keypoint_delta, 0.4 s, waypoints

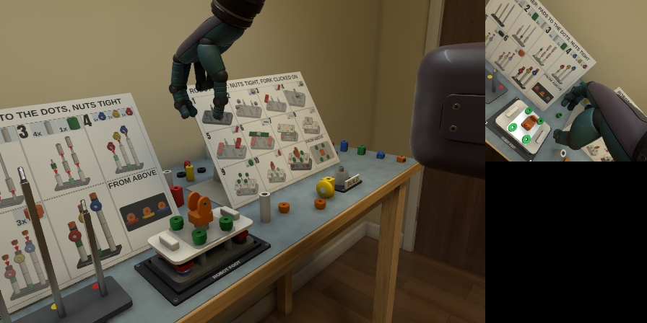R -66 79 501, 0 100 -1, -81 0 58, 44, tips 15 18 124, 24 76 125, 6 77 125, -10 40 66, -21 39 59. Base. Camera 329, -2 31 95, 100 6 0

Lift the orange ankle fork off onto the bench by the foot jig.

R482595479496500488506500514t500500500i500500500m501500500r500500501l501500501
